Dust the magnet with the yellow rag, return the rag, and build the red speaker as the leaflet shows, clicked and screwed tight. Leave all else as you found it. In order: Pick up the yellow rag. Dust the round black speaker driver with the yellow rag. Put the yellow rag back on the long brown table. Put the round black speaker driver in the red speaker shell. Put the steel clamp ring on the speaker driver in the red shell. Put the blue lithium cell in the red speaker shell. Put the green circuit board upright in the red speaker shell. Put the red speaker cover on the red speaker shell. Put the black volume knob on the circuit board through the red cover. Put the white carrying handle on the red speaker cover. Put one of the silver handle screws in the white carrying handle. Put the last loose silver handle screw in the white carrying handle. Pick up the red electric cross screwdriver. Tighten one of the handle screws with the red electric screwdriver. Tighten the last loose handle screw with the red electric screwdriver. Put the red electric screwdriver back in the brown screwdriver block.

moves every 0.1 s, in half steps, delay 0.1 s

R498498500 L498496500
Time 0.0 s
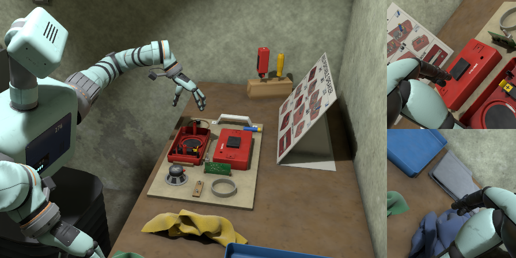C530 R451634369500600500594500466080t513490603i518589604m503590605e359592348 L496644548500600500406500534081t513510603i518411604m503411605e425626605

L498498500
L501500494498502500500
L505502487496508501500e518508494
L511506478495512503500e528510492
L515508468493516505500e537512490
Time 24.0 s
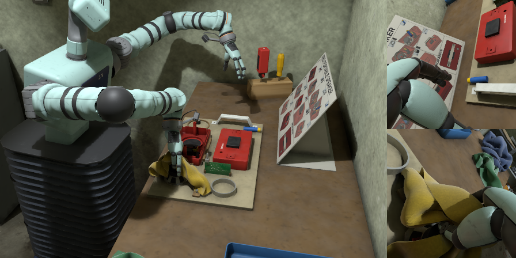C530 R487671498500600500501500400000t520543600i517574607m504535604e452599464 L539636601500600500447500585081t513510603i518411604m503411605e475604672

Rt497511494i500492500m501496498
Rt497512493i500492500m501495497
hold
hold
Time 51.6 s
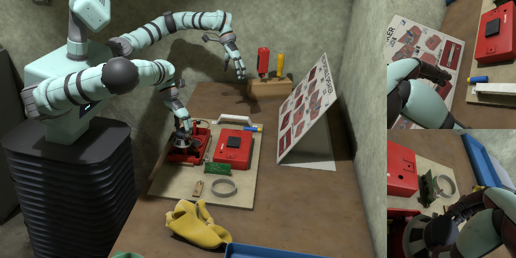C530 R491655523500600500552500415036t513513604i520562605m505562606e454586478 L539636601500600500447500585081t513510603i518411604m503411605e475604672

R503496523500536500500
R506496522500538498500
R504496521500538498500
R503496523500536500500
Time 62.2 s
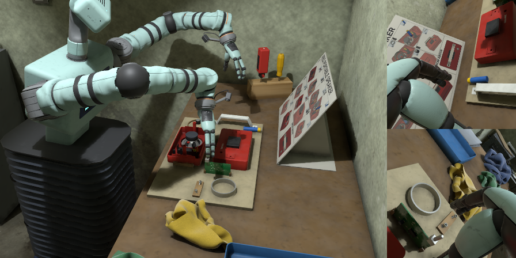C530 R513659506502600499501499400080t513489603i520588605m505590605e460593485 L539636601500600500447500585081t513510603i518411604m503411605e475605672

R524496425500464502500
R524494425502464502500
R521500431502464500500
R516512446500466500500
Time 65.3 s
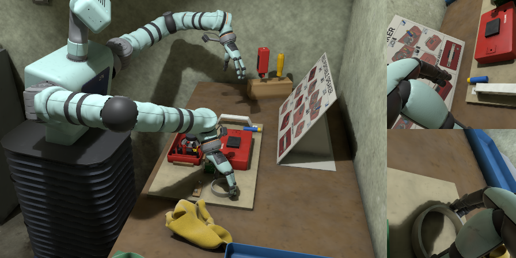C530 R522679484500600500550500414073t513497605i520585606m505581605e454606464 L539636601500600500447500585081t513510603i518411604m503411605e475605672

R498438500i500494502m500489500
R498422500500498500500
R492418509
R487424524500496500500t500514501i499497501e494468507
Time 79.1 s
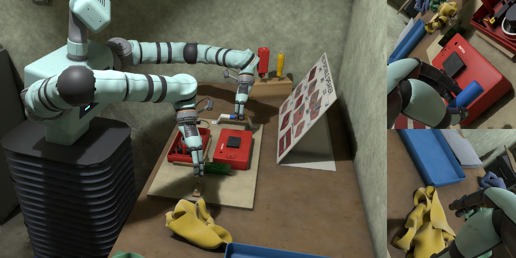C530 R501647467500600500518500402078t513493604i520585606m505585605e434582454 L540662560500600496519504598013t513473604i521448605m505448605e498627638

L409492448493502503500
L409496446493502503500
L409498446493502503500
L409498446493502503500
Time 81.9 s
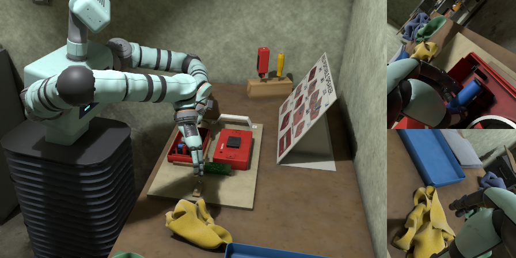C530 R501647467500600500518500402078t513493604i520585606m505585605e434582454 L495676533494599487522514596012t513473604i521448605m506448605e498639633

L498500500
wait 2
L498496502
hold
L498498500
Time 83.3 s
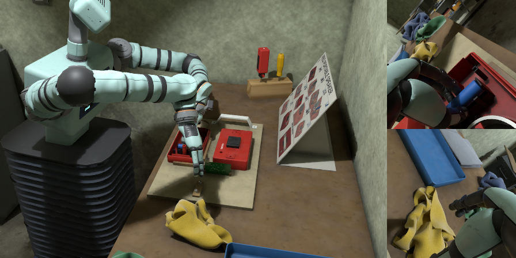C530 R501647467500600500518500402079t513493604i520585606m505585605e434582454 L495675533494599487522514596013t513473604i521448605m506448605e498638633

Rt500511500i500492499m500489500 Li500499500m500499500
Rt500510500m500488500 Lt500501500i500498500m500498500
Rt500511500i500494499m500488500 Lt500502500i500498500m500498500
Rt500512500i500489500m500488500 Lt500502500i500498500m500498500
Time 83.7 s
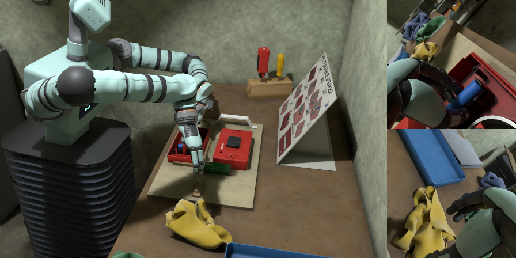C530 R501647467500600500518500402055t513506605i520575605m505572606e434582454 L495675533494599487522514596017t513475604i521446605m506446605e498638633

Rt500510500i500488500m500488500 Lt500502500
Rt500509500i500488500m500488500 Lm500498500
Rt500510500i500488500m500494500 Lt500501500i499499500m499499500
Rt500504500i500492500m500496500 Lt500501500
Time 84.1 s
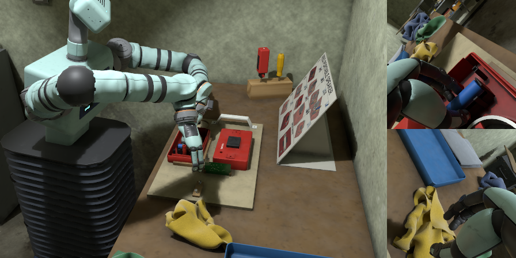C530 R501647467500600500518500402028t513519605i520562605m505557606e434582454 L495675533494599487522514596021t513477604i521444605m506444605e498638633

Rt500505500i500494500
Rt500503499i500498500m500497499
Rt501509497i499496499m500495498 L498484502
Rt500501500i500499500m501500500 L499462506
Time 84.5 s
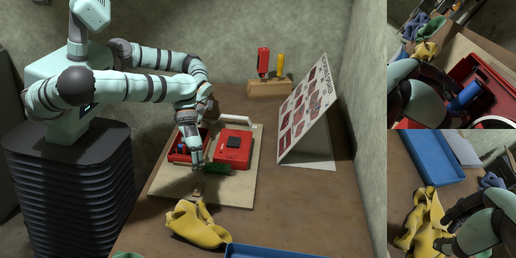C530 R501647467500600500518500402015t513525605i520553606m505552606e434582454 L495675533494599487522514596022t513478604i520443605m505443605e498638633

Rm500502501 L503444513500498498500
Rm500502501 L508434522502496498500
L518436539506488499500
L531446558511478498500
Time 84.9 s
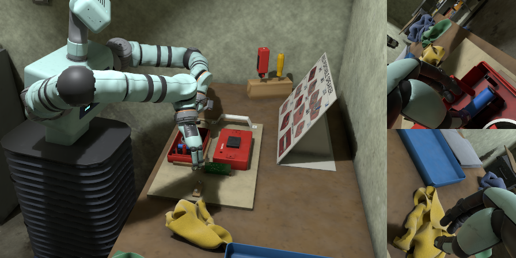C530 R501647467500600500518500402013t513526605i520553606m505552605e434582454 L496665536495599487521513597022t513478604i520443605m505443605e499631636

R507502516500506500500 L538452572511472498500
R523508538500512500500 L541454576511470498500
R538516559500518500500 L545458577511470498500
R550522574500524500500 L547464576511470498500
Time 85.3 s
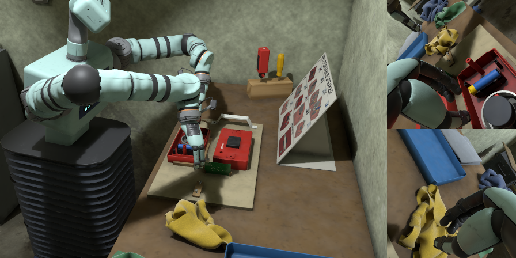C530 R503648471500600500514500401013t513526605i520553606m505552606e439582457 L505654550498600494501506600022t513478604i520443605m505443605e495619648

R554524581500528500500 L550470572508468500500
R554524581500528498500 L549478566504466499500
R551522578498526498500 L549484560502466498500
R546522573498524498500 L549486558500466500500
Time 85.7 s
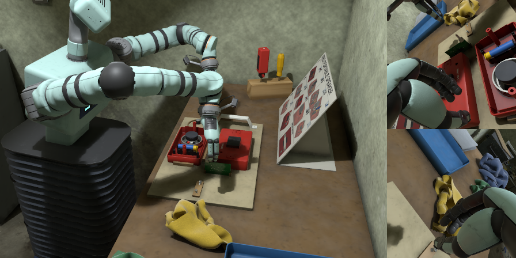C530 R515654488499600500493500400013t513526605i520553606m505552606e455589476 L516648567500600499476501597022t513478604i520443605m505443605e488612659

R536518559500520498500 L549486558500466500500
R526512540500514498500 L549488556502466498500
R514504521500508498500 L546488551502468498500
R503500507 L541488548500470500500
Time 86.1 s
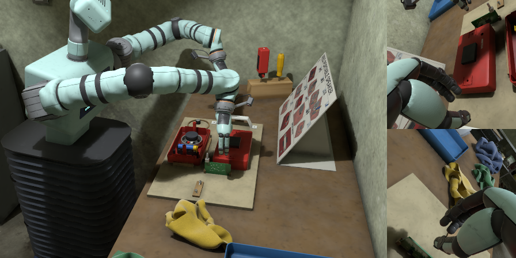C530 R524658502499600500477500403013t513526605i520553606m505552606e463597495 L528646580500600499452500588022t513478604i520443605m505443605e483609665

L532490540500476500500
L521492527500484498500
L511494515500490498500
L503496505
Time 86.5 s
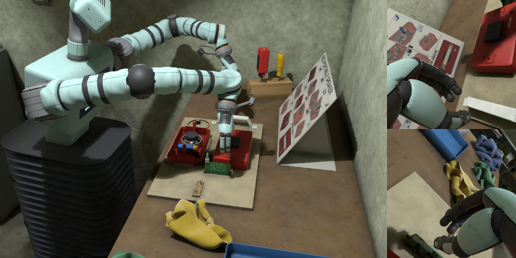C530 R525659503500600500476500403013t513526605i520553606m505552606e464598497 L536644589500600499437500577022t513478604i520443605m505443605e480607668

L498496500
hold
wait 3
R495496497 L497496497
hold
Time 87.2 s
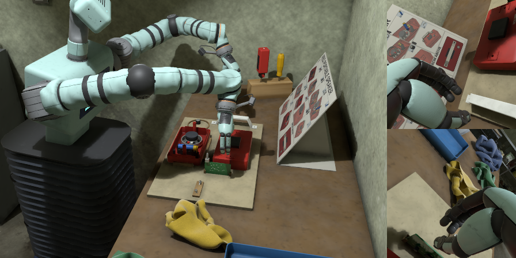C530 R525659503500600500476500403013t513526605i520553606m505552606e464598497 L537644590500600499435501576022t513478604i520443605m505443605e480607668

R497498497
hold
hold
R496518499
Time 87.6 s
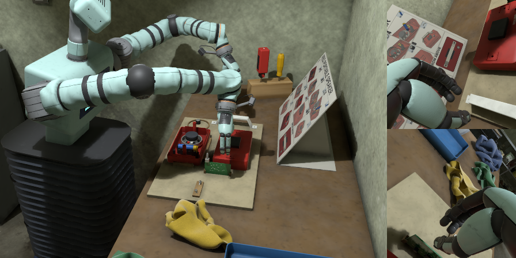C530 R525659502500600500476500403013t513526605i520553606m505552606e464598496 L536644590500600499435501576022t513478604i520443605m505443605e480607668

R496540499500498500500
R497546497
R498542498500498498500 L498496498
R498536500
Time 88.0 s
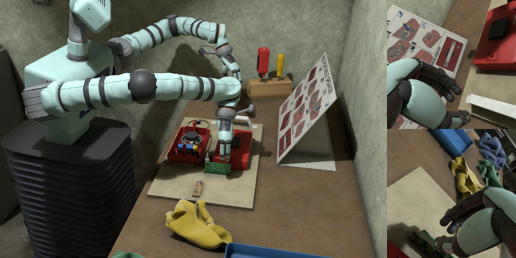C530 R525666502500600500477500403013t513526605i520553606m505552606e465603496 L536644590500600499435501576022t513478604i520443605m505443605e480607668

R496528499
R496514499
hold
hold
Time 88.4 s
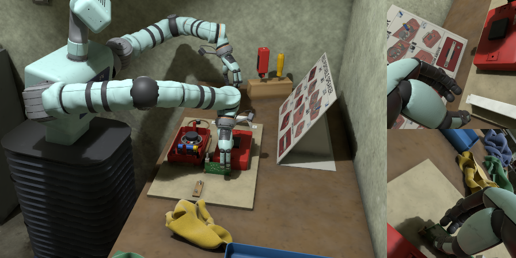C530 R525673502500600500478500402013t513526605i520553606m505552606e465607496 L537644589500600499435501576022t513478604i520443605m505443605e480607668

Rt500504500i500496500m500497500
Rt500506500i500494500m500494500
Rt500506500i500494500
Rt500506500i500494500m500494500
Rt500506500i500494500m500494500
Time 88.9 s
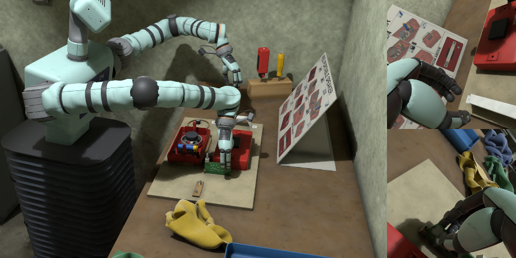C530 R525673502500600500478500402003t513531605i520548606m505547606e465607496 L537644589500600499435501576022t513478604i520443605m505443605e480607668

Rt500506498i499496499m500497499
Rt501511495i498495497m499495496
R496498499t502517492i498492496m499493495
hold
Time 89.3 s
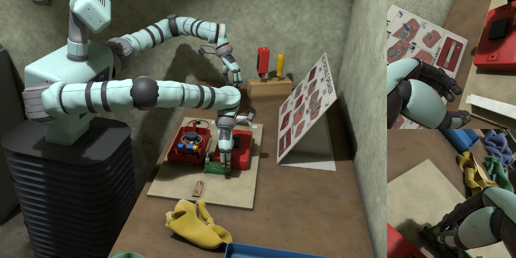C530 R525673502500600500478500402000t513534605i520544606m505545606e465607496 L537644589500600499435501576022t513478604i520443605m505443605e480607668

R496492499i498492497m500492496
R496472499
R494450499
R494432499 L496496499
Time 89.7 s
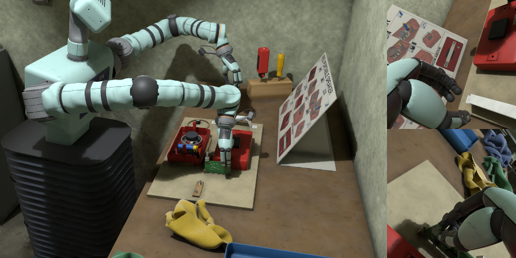C530 R525670502500600500478500402000t513535604i520544605m506544605e465605496 L537644589500600499435500576022t513478604i520443605m505443605e480607668

R491424502e493466503
R471434522
R448452542
R433476555
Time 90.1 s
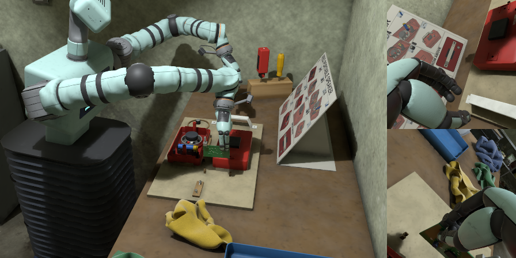C530 R523656505501600500478500402000t513535604i520544605m506544605e463595495 L537644590500600499435501576022t513478604i520443605m505443605e480607668

R425492564
R423498563
R428502558
R443516545
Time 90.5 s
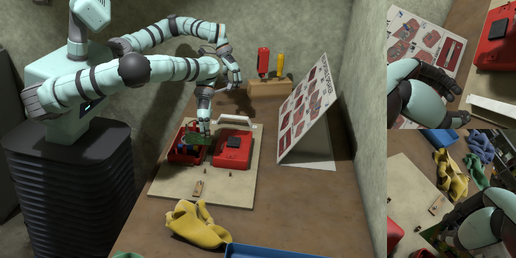C530 R507653518501600500478500402000t513535604i520544605m506544605e460588493 L536644590500600499435501576022t513478604i520443605m505443605e480607668

R464532527
R481538512
R493534503
R498520500
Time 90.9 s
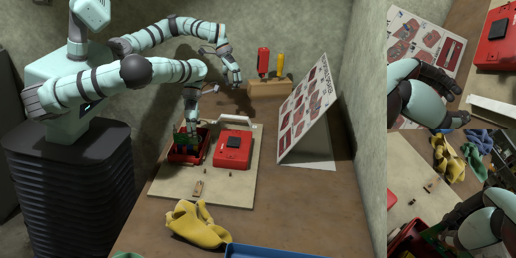C530 R499659525501600500478500402000t513535604i520544605m506545605e461591494 L536644590500600499435501576022t513478604i520443605m505443605e480607668

R497504497e506514501
Re503510497
hold
R498496500
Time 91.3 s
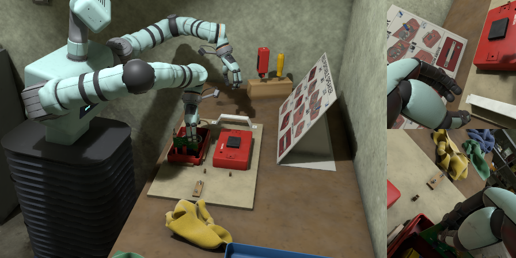C530 R499662525500600500478500402000t513535604i520544605m506545605e462594494 L536644590500600499435501576022t513478604i520443605m505443605e480607668

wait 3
R498496500
hold
hold
R498498500498500500500
R496500499494500499500
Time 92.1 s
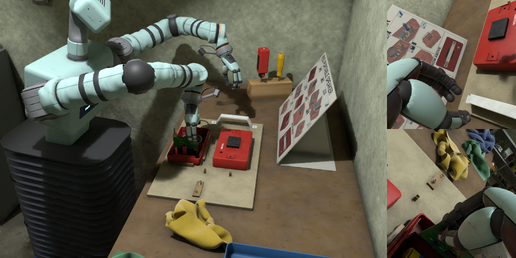C530 R499662525500600500478500402000t513535604i520544605m506545605e462594494 L536644589500600499435501576022t513478604i520443605m505443605e480607668

R494500501491500496500
R494500501491500496500
R496500501493500496500
R498502500
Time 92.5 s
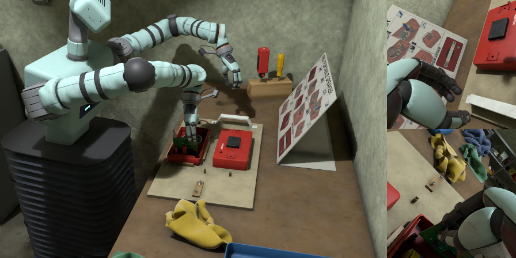C530 R499663525502600494478495403000t513535604i520544605m506545605e462593497 L536644590500600499435501576022t513478604i520443605m505443605e480607668

R496506499
R496508499
R498508500
R496508499
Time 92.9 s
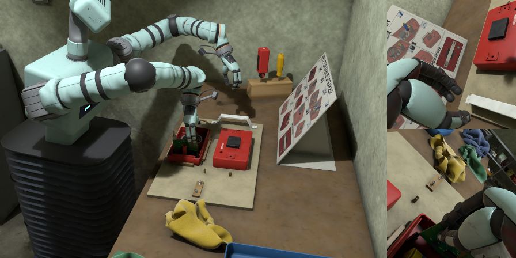C530 R499664526503600493478493403000t513535604i520544605m506545605e463594497 L537644589500600499435501576022t513478604i520443605m505443605e480607668

R494508499500500502500t502515494m498491495
R497506497501500504500
R500506498503500507500
R500508498
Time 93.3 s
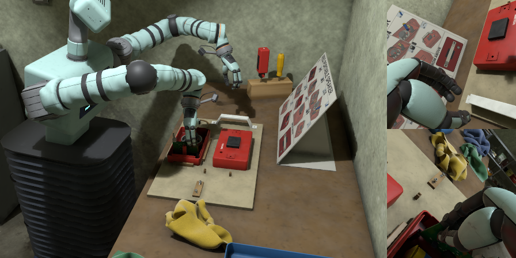C530 R499667526502600493478493403000t513535604i520544605m506544605e463596498 L536644590500600499435501576022t513478604i520443605m505443605e480607668

R500508498501500504500
R500508498501500504500
R500508498501500504500
R498506498
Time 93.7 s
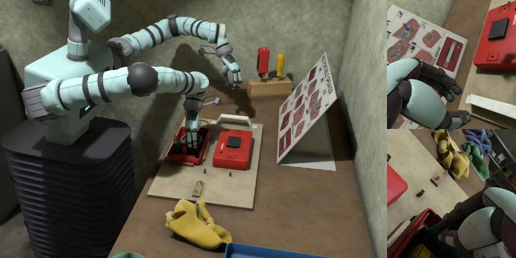C530 R499669525497600494478493403000t513535604i520544605m506544605e464598499 L537644589500600499435501576022t513478604i520443605m505443605e480607668

R498508500
R498508500
R497506497
R497502497
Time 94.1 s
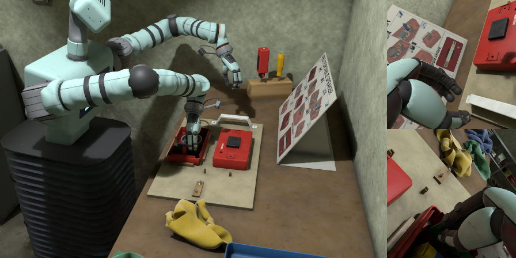C530 R500671525496600494478493403000t513535604i520544605m506544605e464600499 L536644589500600499435501576022t513478604i520443605m505443605e480607668

hold
hold
Rt501508498i499496499m499496498 Lt500506500i500494500m500494500
Rt499500500i500499500m500499500 Lt500511500i500489500m500489500
Rt500499500i500501500m500501500 Lt500516500i500485500m500485500
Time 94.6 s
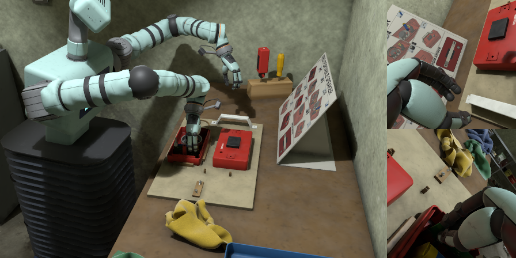C530 R500672525496600494478493403000t513534605i520545606m505545605e464600499 L536644590500600499435501576028t513481604i520440605m505440605e480607668

Rt500499500i500502500m500502500 Lt500516500i500485500m500485500
Rt500499500i500503500m500502500
Rt500498500i500503500m500503500
Rt500495500i500505500m500505500
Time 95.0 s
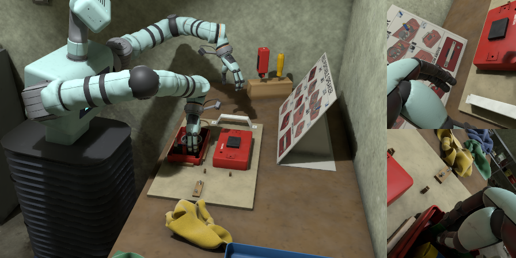C530 R500672525496600494478493403002t512532605i520547606m505547605e464600499 L537644589500600499435501576061t513497604i520424606m505424606e480607668

hold
hold
hold
Rt500499500
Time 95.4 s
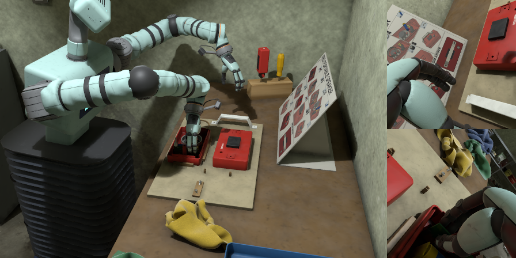C530 R499672525496600494478493403011t512528605i520551606m505551605e464600499 L536644590500600499435501576063t513499604i520423606m505423605e480607668

hold
R496482499
R496454499
R496436491500496500500
R491432478502488500500
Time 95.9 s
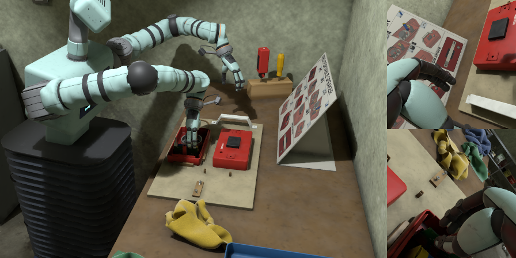C530 R499666525496600494479493402011t512527605i520552606m505551605e463597499 L537644589500600499435501576063t513499604i520423606m505423605e480607668

R486444462502478498500 L498498481500494500500
R481462445502470498500e475468435 L498502451502484500500
R479474434504464501500e469474424 L498508424502474500500
R480478432504464501500e462476420 L498510403500468498500
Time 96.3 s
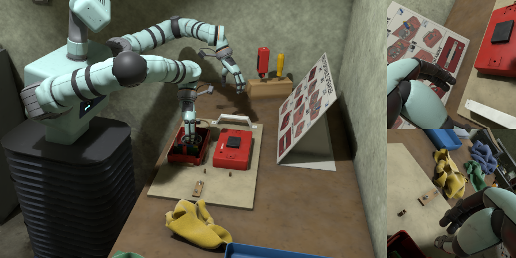C530 R496655516498600496498496400011t512527605i520552606m505551605e458586488 L537645583499600500429500571063t513499604i520423606m505423605e483608665

R477476434504464499500 L500510396500464498500
R477474436504464499500 L500510394500464498500
R479476436502464500500 L498508393498464498500
R481480437502464500500 L496506393498462498500
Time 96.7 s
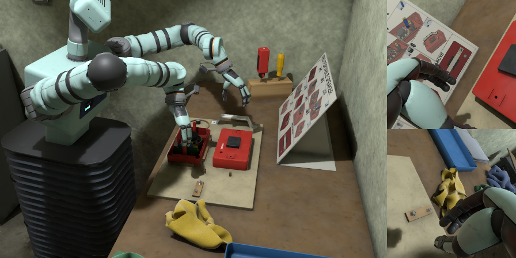C530 R493651501500600499526499404011t512527605i520552606m505551605e448581470 L538648560499600500413499549063t513499604i520423606m505423605e495609646

R481484437502462500500 L493514398500464498500
R481490437500462500500 L489528408500470498500
R483492437500464500500 L487534430500478498500
R483490437500464500500 L487532454500486498500
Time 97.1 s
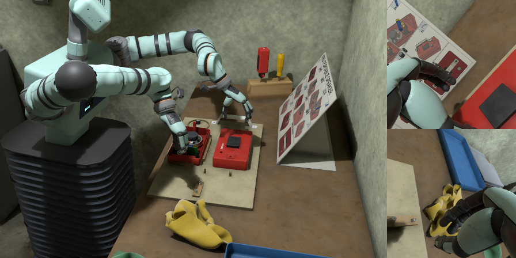C530 R489648487500600500553500415011t512527605i520552606m505551605e433579455 L536653538500600500404500526063t513499604i520423606m505423605e502609622

R483490437500464500500 L491522478
R482492439500464500500 L493508494498498500500
R482492441500464500500
R484492443500466500500
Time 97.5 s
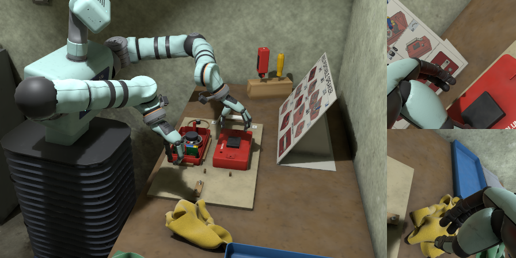C530 R485647472500600500575500434011t512527605i520552606m505551605e415583442 L535657534500600500402500522063t513499604i520423606m505423605e502611614

R486492452500472500500
R489494465500480500500
R494496480498488500500
hold
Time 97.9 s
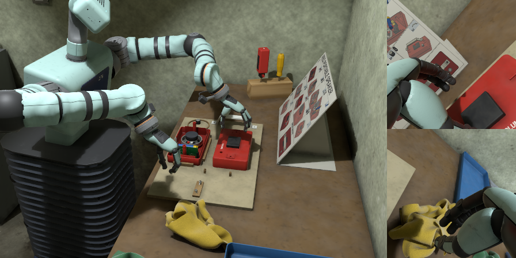C530 R483646462500600500586500450011t512527605i520552606m505551605e401587436 L535657534500600500402500522063t513499604i520423606m505423605e502611614

hold
hold
hold
hold
R499496506 L499496504
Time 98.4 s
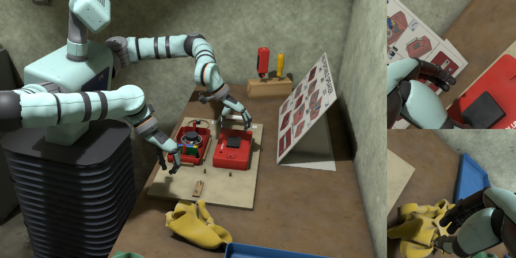C530 R483646462500600500587500450011t512527605i520552606m505551605e400588435 L535657534500600500402500522063t513499604i520423606m505423605e502611614

hold
L499498504
hold
hold
L498518502
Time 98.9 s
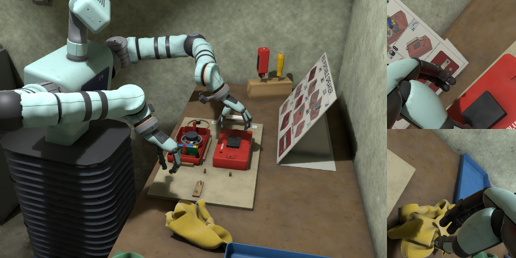C530 R483646463500600499587500450011t512527605i520552606m505551605e400588435 L535657534500600500402500522063t513499604i520423606m505423605e502611614

L497540503
L497546503e501522496
L497540503
L497532503
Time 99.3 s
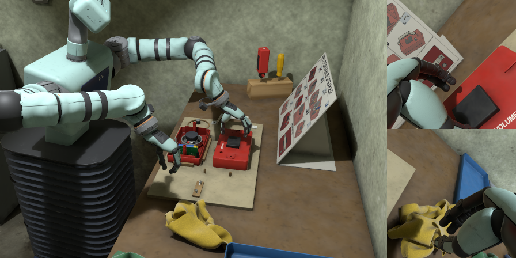C530 R483646462500600500587500450011t512527605i520552606m505551605e400588435 L535665534500600500402500522063t513499604i520423606m505423605e502615614

L498526502
L498514502
L498502502
hold
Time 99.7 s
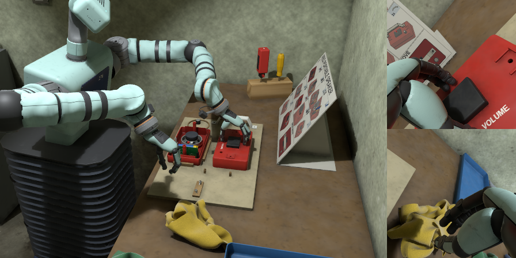C530 R483646462500600500587500450011t512527605i520552606m505551605e400588435 L535671534500600500402500522063t513499604i520423606m505423605e502618614

hold
Lt500496500i500502500m500503500
Lt500494500i500504500m500505500
Lt500494500m500505500
Lt500494500i500504500m500505500
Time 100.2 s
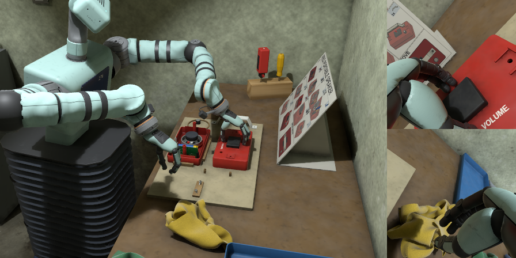C530 R483646462500600500587500450011t512527605i520552606m505551605e400588435 L535671534500600500402500522056t513495604i520426606m505426605e502618614

Lt500495500i500504500m500505500
Lt500495500i500504500m500505500
Lt500495500i500504500m500505500
Li500505500m500505500
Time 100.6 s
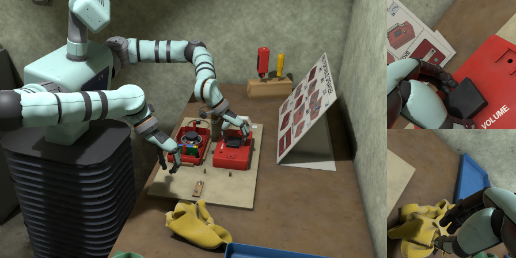C530 R483646462500600500587500450011t512527605i520552606m505551605e400588435 L535671534500600500402500522045t513489604i520430606m505432606e502618614

Lt500501500i500505500m500501500
Li500505500
Lt500497500i500501500m500503499
Lt501488499i500503500m500506499
Lt501482497i499506499m500508498
Lt501481497i499508499m500509498
